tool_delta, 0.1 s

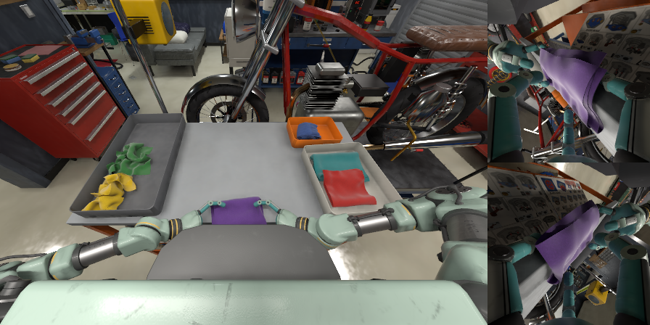R 46 596 199, -83 47 29, -44 -88 16, 89, tips 0 -53 147, 46 26 147, -45 26 146. L -76 596 197, 83 47 31, -44 88 -17, 90, tips 0 54 146, 45 -26 146, -45 -26 146. Base. Head 0 52. Camera 1489, 0 79 61, 100 0 0

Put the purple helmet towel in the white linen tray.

R501500500500500500499t500502500i500500500m500501500 L501501500500500500499t500499500i500500500m499500500 B500500500 E500500
